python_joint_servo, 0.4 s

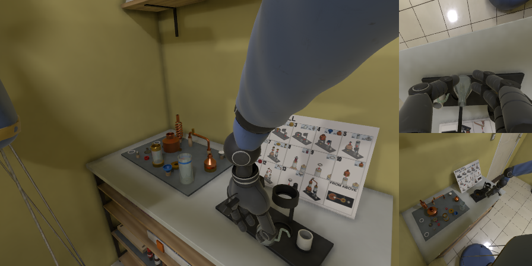R joints 83 84 -121 119 -48 -26 44, 497 -563 76, 19 -5 -98, 28 96 1, 26, tips 0 -25 176, 15 24 178, -15 23 178. Torso joints 839. Base. Camera 102 -747 535, 68 62 -38, 65 -75 -5
arm.servo_j([1.449, 1.459, -2.108, 2.083, -0.830, -0.455, 0.761])
arm.gripper.move(0.026)
arm.move_thumb(0.000, -0.025, 0.176)
arm.move_index(0.015, 0.024, 0.178)
arm.move_middle(-0.015, 0.023, 0.178)
torso.move(0.839)
base.move(0.000, 0.000, 0.000)

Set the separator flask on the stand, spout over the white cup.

arm.servo_j([1.357, 1.496, -2.155, 2.109, -0.512, -0.593, 0.497])
arm.gripper.move(0.024)
arm.move_thumb(0.000, -0.024, 0.177)
arm.move_index(0.015, 0.022, 0.177)
arm.move_middle(-0.015, 0.024, 0.178)
